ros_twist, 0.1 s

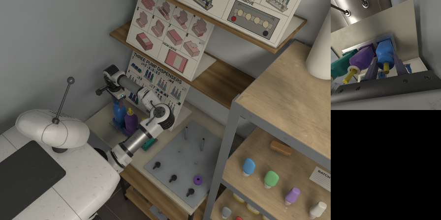R 616 300 179, 1 0 -100, 10 100 0, 41. Base. Camera 5 -603 1423, 46 43 -78, 67 -74 -1

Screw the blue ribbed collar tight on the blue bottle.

twist: {linear: {x: -0.001, y: -0.005, z: 0.000}, angular: {x: -0.03, y: 0.08, z: -2.03}}
gripper: {position: 0.035}
cmd_vel: {linear: {x: 0.000, y: 0.000}, angular: {z: 0.00}}
